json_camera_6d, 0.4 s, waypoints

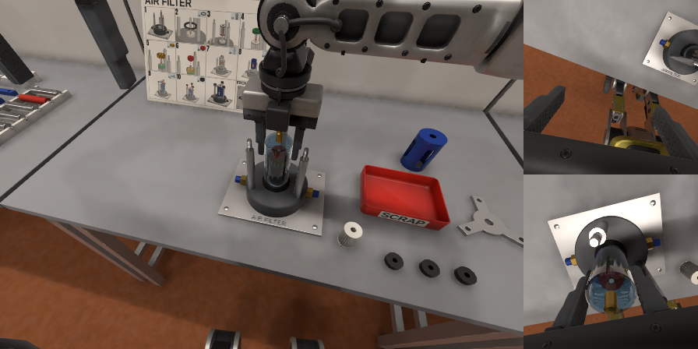R 31 -46 407, 0 64 77, 97 18 -14, 51. L -204 -108 234, 0 64 77, 100 7 -6, 110. Base. Head 5 50. Camera 423, 0 -64 -77
{"right": {"position": [0.031, -0.046, 0.407], "rotation": [0.227, -0.747, 0.625, 0.974, 0.175, -0.144], "gripper": 0.051}, "left": {"position": [-0.204, -0.108, 0.234], "rotation": [0.086, -0.763, 0.640, 0.996, 0.066, -0.056], "gripper": 0.110}, "base": [0.000, 0.000, 0.000], "head": [0.086, 0.873]}

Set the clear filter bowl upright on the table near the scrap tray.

{"right": {"position": [0.038, -0.136, 0.305], "rotation": [0.227, -0.747, 0.625, 0.974, 0.175, -0.144], "gripper": 0.047}, "left": {"position": [-0.204, -0.108, 0.234], "rotation": [0.086, -0.763, 0.640, 0.996, 0.066, -0.056], "gripper": 0.110}, "base": [0.000, 0.000, 0.000], "head": [0.086, 0.871]}
